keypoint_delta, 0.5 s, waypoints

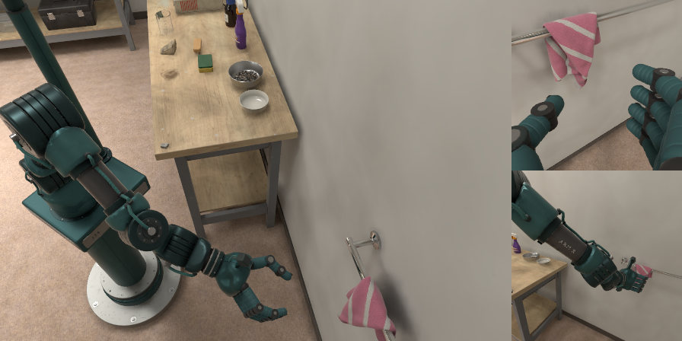R 51 767 247, 89 34 -30, -32 0 -95, 70, tips 0 -45 145, 35 42 146, 12 43 146, -12 43 146, -35 43 147. Camera 1799, 0 79 61, 100 0 0

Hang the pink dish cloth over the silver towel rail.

done
